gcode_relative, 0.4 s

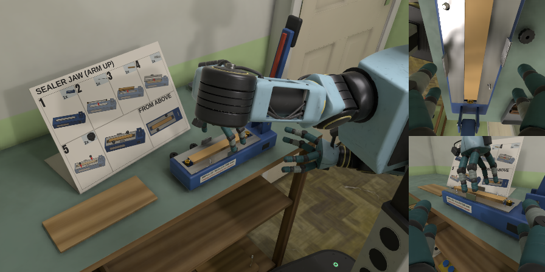R 205 196 93, 56 83 -1, 83 -56 1, 112, tips 19 -66 131, 19 66 131, -19 66 131, -19 -66 131. L 321 342 99, 8 -23 -97, 94 34 0, 102, tips 19 60 131, 19 -59 132, -19 -59 131, -19 59 131. Base. Camera -430 750 757, 71 -33 -62, -39 -92 4

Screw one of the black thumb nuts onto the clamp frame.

T2 G91 G1 X2.2 Y3.2 Z1.4 A0.5 B0.5 C2.5 S102.5
